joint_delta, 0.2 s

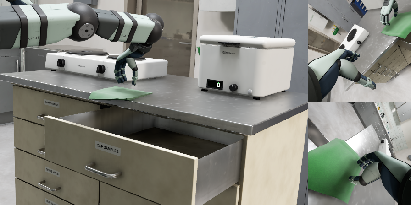R joints 104 20 23 27 -48 -77 -57, 635 -214 203, 10 -1 -99, 0 100 -1, 43, tips 12 12 104, 18 67 105, 3 67 105, -11 68 102. L joints 151 13 67 108 67 -17 3, 460 35 338, 0 0 -100, -100 0 0, 81, tips 13 10 103, 18 -89 104, 3 -89 105, -11 -90 102. Torso joints 664. Camera -292 -1030 388, 78 59 -20, 61 -79 5

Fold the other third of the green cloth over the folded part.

R503500495504494503505499t500500500i500500500m500500500r500499500
